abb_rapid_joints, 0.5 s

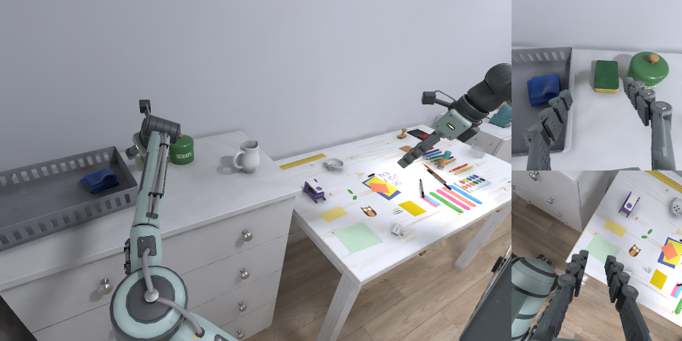R joints 150 61 -104 110 -62 96 -147, 450 -237 187, 39 13 -91, 32 -95 0, 28. L joints 114 42 -99 62 79 -55 -139, 842 350 136, 81 5 -59, 19 -97 17, 80. Torso joints 279. Camera 113 425 542, 71 -42 -57, -47 -88 6
T_ROB_R: MoveAbsJ [150.4,60.5,-103.6,110.1,-61.5,96.1,-146.6], vmax, fine, tool0;
T_ROB_R: g_MoveTo 28.4;
T_ROB_L: MoveAbsJ [113.7,41.9,-99.5,62.2,79.1,-55.0,-138.8], vmax, fine, tool0;
T_ROB_L: g_MoveTo 79.6;
Set_torso [279.2];

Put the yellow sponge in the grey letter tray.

T_ROB_L: MoveAbsJ [107.9,39.0,-99.8,57.7,80.5,-46.8,-154.6], vmax, fine, tool0;
